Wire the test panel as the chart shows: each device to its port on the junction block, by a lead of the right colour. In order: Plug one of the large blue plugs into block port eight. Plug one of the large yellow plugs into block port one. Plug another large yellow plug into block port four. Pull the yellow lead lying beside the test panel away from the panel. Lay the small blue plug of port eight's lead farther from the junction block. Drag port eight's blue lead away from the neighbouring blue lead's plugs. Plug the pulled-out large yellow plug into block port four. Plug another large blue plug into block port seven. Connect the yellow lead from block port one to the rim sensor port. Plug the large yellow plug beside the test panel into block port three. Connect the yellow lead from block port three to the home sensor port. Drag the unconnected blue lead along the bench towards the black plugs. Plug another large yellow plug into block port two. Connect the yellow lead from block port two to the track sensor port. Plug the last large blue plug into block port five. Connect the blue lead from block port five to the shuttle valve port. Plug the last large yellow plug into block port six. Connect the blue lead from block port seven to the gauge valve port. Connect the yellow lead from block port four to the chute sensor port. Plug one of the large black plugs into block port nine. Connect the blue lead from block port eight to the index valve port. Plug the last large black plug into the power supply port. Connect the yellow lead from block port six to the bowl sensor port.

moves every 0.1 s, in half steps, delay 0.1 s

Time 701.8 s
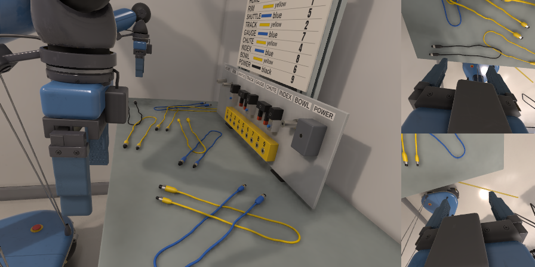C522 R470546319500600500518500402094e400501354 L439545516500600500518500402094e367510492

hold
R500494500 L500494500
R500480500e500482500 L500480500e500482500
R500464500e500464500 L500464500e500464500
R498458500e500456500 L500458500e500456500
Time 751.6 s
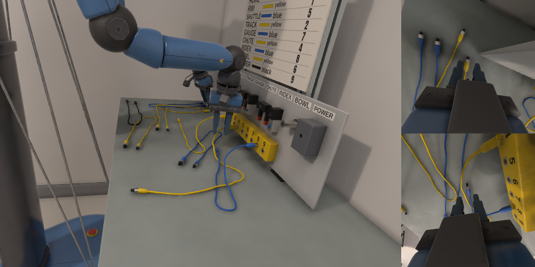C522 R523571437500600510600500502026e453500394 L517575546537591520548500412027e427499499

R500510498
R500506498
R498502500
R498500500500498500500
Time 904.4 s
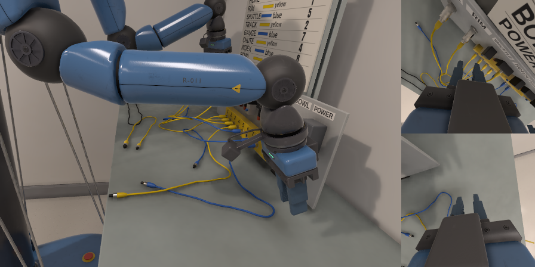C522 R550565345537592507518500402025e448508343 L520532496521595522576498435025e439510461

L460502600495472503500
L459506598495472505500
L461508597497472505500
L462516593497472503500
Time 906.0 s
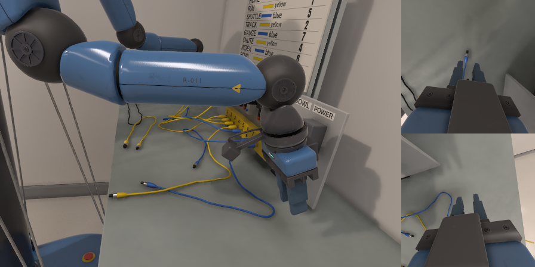C522 R550565345537592507518500402025e448508343 L494572550500599517600500498025e439505483

L499518502502498500500
L500508500
hold
hold
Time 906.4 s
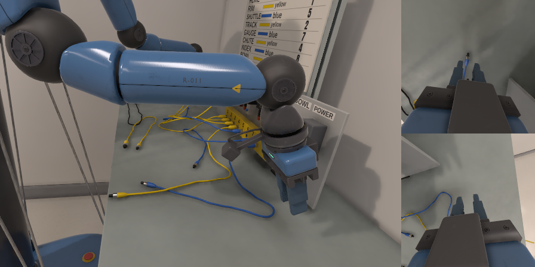C522 R550565345537592507518500402025e448508343 L493576551500598518600500499025e439505483

L500500500
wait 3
L498510499
L498522499
L496540499500498498500
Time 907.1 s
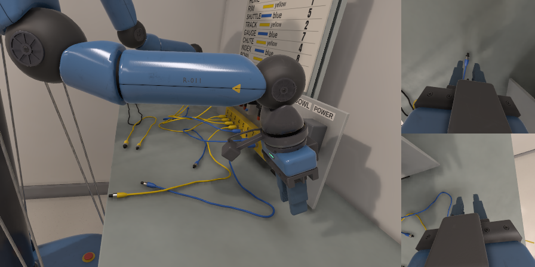C522 R550565345537592507518500402025e448508343 L493577551500598518600500499025e439505483

L496550499
L498540499
L500522500500500500500
L500508500
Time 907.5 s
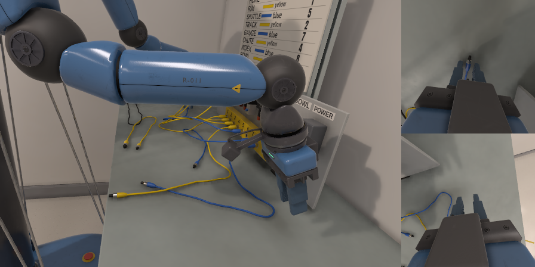C522 R550565345537592507518500402025e448508343 L493586551500599517600500500025e440504485

hold
hold
L500500500500500500474
hold
hold
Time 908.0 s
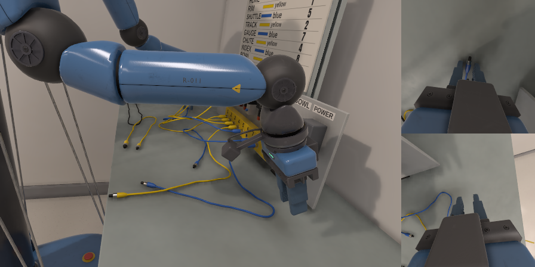C522 R550565345537592507518500402025e448508343 L493587551500599517600500500025e441503485

hold
hold
hold
L500496500
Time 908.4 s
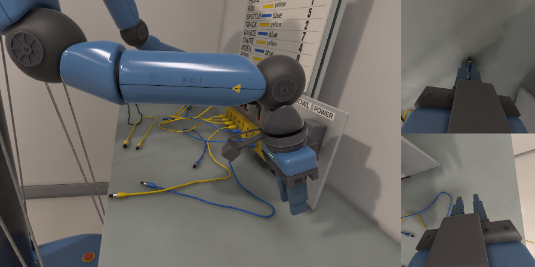C522 R550565345537592507518500402025e448508343 L493587551500599517600500500010e441503485

L500494500
L498482499500502500500
L497462497500504500500
L494444493500510500500
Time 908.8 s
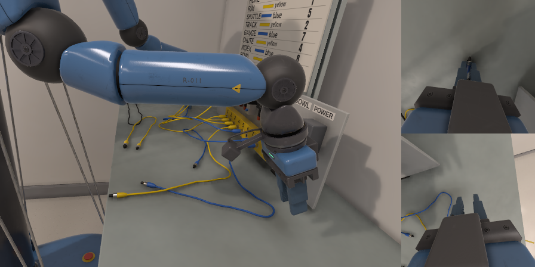C522 R550565345537592507518500402025e448508343 L493584551500598517600500499010e439505484

L486432485500520500500
L480422478500528500500
L480420474500534502500
L480424468499536502500
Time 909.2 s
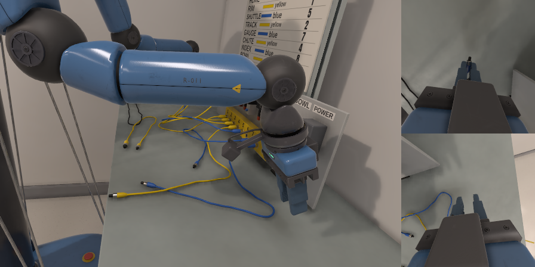C522 R550565345537592507518500402025e448508343 L490571547503598518599499486010e434508479

L484434457498538500500
L487446445498538500500
L493456434500538500500
L497462427500538500500
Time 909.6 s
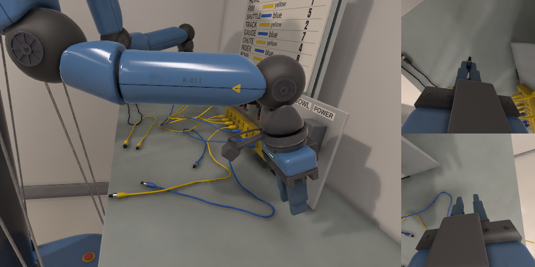C522 R550565345537592507518500402025e448508343 L487555536508598516590500455010e427512469

L499466424499538502500
L501468424499538502500
L503468423498538500500
L509474426500536500500
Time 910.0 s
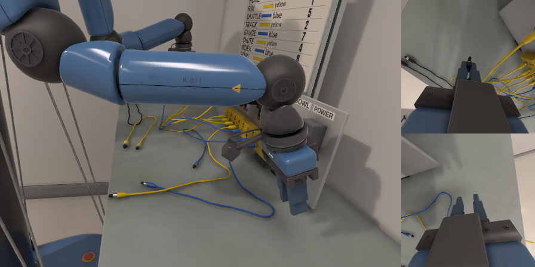C522 R550565345537592507517500402025e448508343 L487548522511598513576500435010e423514464

L521482431500532500500
L531488437500528500500
L536492442500526498500
L538494444500526498500
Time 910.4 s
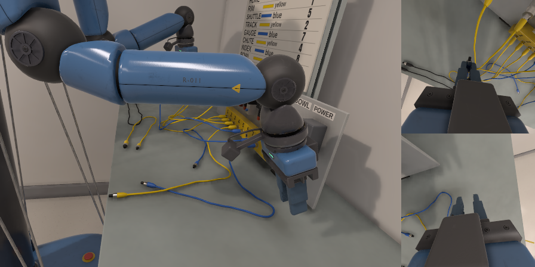C522 R550565345538592507517500402025e448508343 L491543507514598511557501418010e421515459

L539494446500526498500
L535494449500522498500
L532494453498520499500
L526496461498518500500
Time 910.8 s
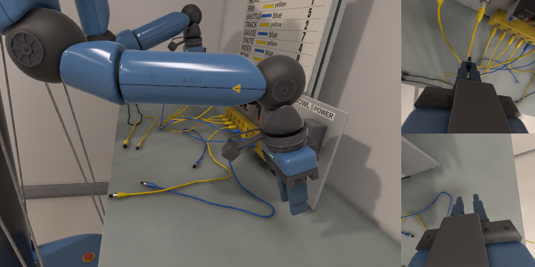C522 R550565345537592507518500402025e448508343 L500542495517598508541500409010e423515458

L519496469500514500500
L513496478500510498500
L509498488
L505500495500502500500
